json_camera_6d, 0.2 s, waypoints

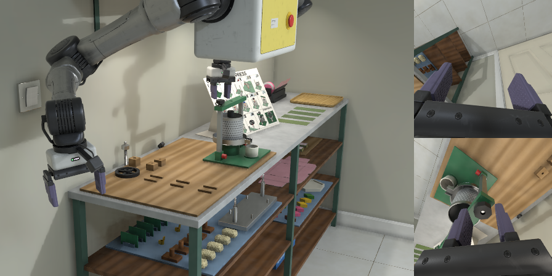R 50 -159 1970, -2 96 28, -94 8 -32, 40. L -281 118 1157, 5 94 34, -86 21 -46, 94. Base. Camera 668, 2 -96 -28
{"right": {"position": [0.050, -0.159, 1.970], "rotation": [0.328, 0.268, -0.906, -0.944, 0.077, -0.320], "gripper": 0.040}, "left": {"position": [-0.281, 0.118, 1.157], "rotation": [0.503, 0.264, -0.823, -0.863, 0.213, -0.459], "gripper": 0.094}, "base": [0.000, 0.000, 0.000]}

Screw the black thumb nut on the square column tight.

{"right": {"position": [0.049, -0.147, 1.974], "rotation": [0.328, 0.269, -0.906, -0.945, 0.077, -0.319], "gripper": 0.040}, "left": {"position": [-0.281, 0.118, 1.156], "rotation": [0.503, 0.264, -0.823, -0.863, 0.213, -0.459], "gripper": 0.094}, "base": [0.000, 0.000, 0.000]}
